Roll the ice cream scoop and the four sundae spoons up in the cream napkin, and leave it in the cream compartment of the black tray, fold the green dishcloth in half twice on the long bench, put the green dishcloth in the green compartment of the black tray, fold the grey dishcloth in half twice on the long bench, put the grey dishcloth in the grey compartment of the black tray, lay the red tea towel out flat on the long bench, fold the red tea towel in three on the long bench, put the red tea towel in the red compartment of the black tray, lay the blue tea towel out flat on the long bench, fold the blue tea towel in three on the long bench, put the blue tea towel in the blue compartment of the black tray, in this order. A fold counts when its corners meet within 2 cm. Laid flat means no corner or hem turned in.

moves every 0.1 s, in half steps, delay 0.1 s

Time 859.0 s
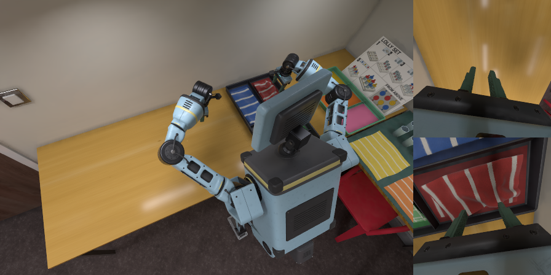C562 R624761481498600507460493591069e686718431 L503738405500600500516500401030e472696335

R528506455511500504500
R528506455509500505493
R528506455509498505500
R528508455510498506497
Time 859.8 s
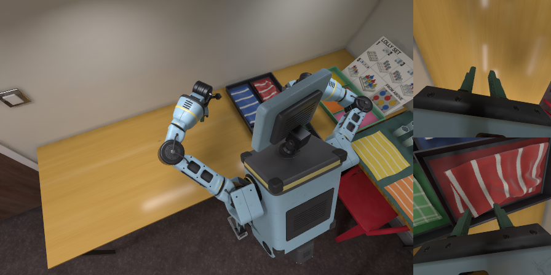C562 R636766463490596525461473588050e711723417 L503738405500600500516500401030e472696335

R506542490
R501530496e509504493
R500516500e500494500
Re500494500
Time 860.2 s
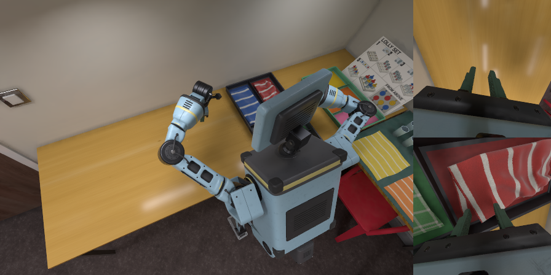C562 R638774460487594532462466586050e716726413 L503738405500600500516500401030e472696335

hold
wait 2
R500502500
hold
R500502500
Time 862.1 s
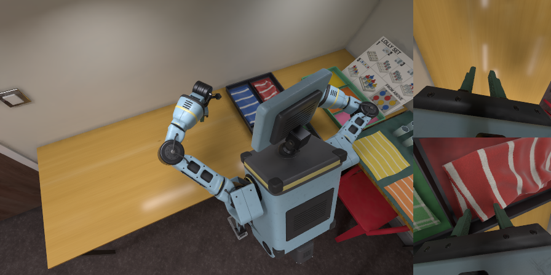C562 R641776461486594531462466586050e718726411 L503738405500600500516500401030e472696335

hold
hold
hold
hold
R503490497498500499500
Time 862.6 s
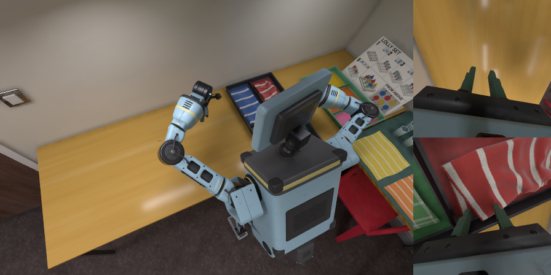C562 R642776462486594531462466586050e718726410 L503738405500600500516500401030e472696335

R500474496496500499507
R481462505491500496500
R461460517486500492516
R450470530482500491500
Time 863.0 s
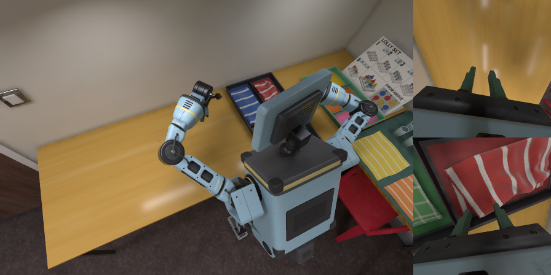C562 R639770462488596526461471588050e716724412 L503738405499600500516500401030e472696335

R449484538479500492522
R450494545481500493500
R451502550486500492512e422486547
R454506551490500494500
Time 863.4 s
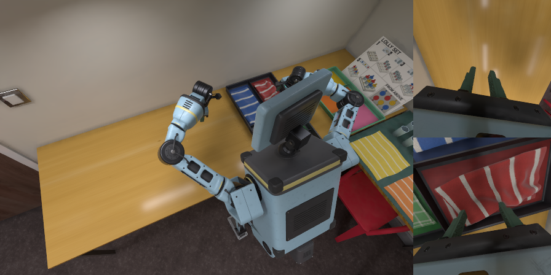C562 R628767471494599512460486591078e700721425 L503738405499600500516500401030e472696335

R460506553491500496504
R460510553491500496500
R460512553491500495503
R463522550493500495500
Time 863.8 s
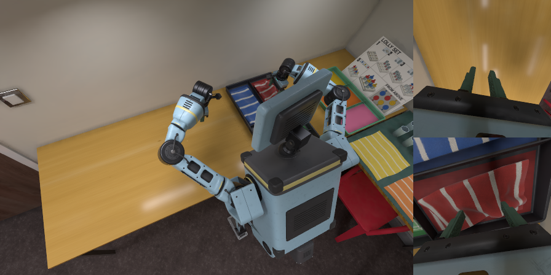C562 R619768482498600504459495591085e683720432 L503738405499600500516500401030e472696335

R471530542494500498500
R487534527
R500534511
R505522504
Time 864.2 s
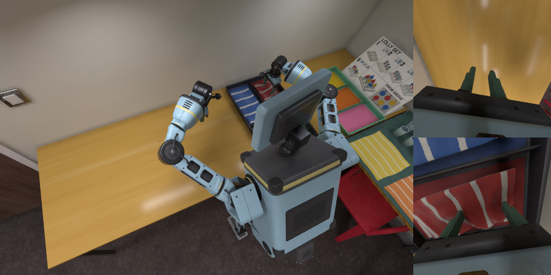C562 R614775490500600500459500591085e670722436 L503738405500600500516500401030e472696335

R502508501
hold
hold
R504500501
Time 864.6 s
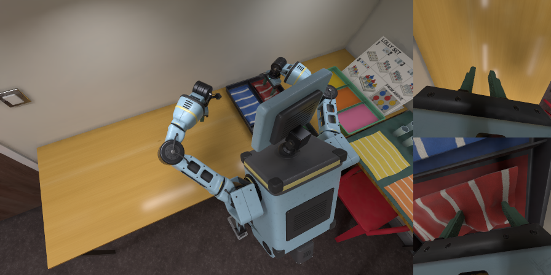C562 R614777490500600501459499591085e670724436 L503738405500600500516500401030e472696335

R507502503
R512502507
R516502508
R516502508498500499500
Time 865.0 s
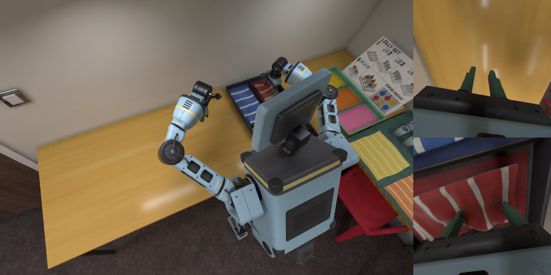C562 R616777491500600501459499591085e671724436 L503738405500600500516500401030e472696335

R516502508
R516502508
R517502507
R517502507
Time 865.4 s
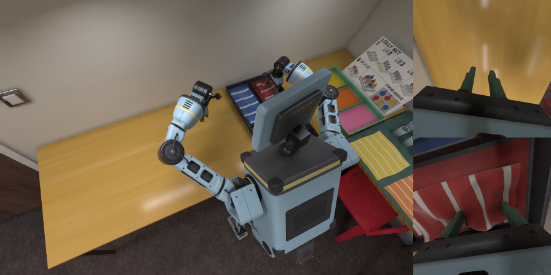C562 R620777493500600500459500591085e672724436 L503738405500600500516500401030e472696335

R515502506
R510506506
R507508505
hold
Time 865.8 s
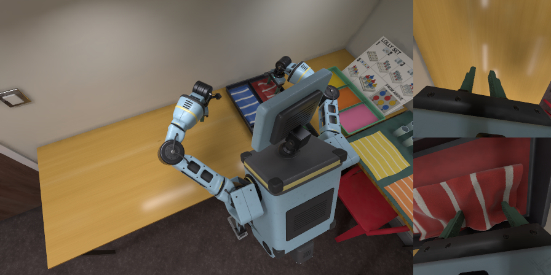C562 R622778494500600500459500591084e673725436 L503738405500600500516500401030e472696335

hold
hold
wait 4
R499504497501500498505
R496504494
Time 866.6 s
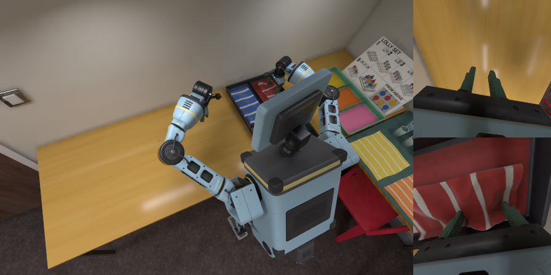C562 R623778494500600500459499591085e673725436 L503738405500600500516500401030e472696335

R493504491498500499504
R491504490
R489504489498500499504
R489504489
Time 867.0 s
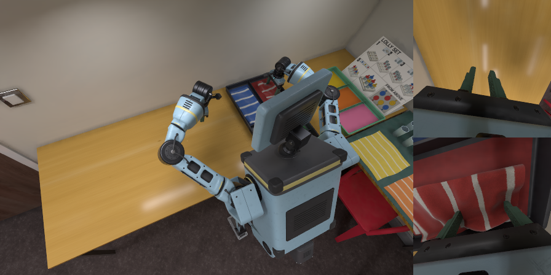C562 R621778492500600501459500591097e673725435 L503738405500600500516500401030e472696335

R489504489500498500504
R489504489
R489504489497500501505
R489504489
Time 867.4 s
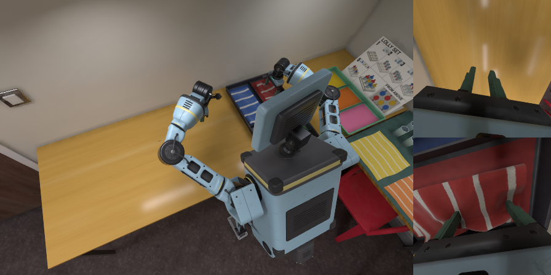C562 R620778490500600501459499591106e674725435 L503738405500600500516500401030e472696335

R489504489498500499504
R489504489
R491504490
hold
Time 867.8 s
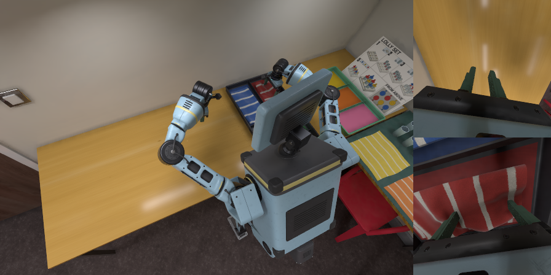C562 R618778489501600501459500591110e674725435 L503738405500600500516500401030e472696335

hold
hold
R499492497
R499476497497500501497
R502458494
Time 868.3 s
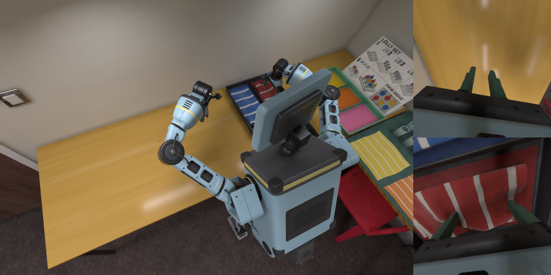C562 R617777488501600500459500591109e674724435 L503738405500600500516500401030e472696335

R506448490499500502492
R519454478
R531468465500500500492
R536482458
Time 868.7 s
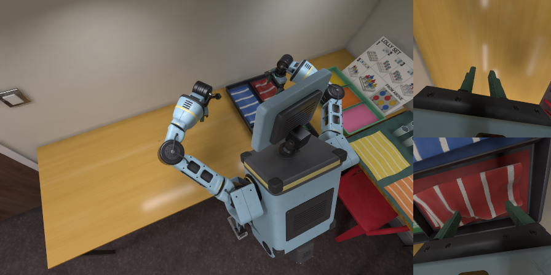C562 R620767484499600500459500591092e677721434 L503738405500600500516500401030e472696335

R533490455498500499493
R530500451
R530504451500500500496
R529506460
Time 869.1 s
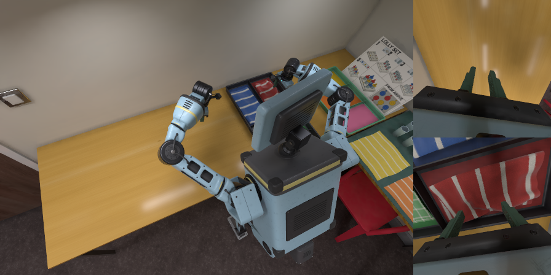C562 R627766474500600500459500591079e688720431 L503738405500600500516500401030e472696335

R523506473
R511504487
hold
R500500500498500499500
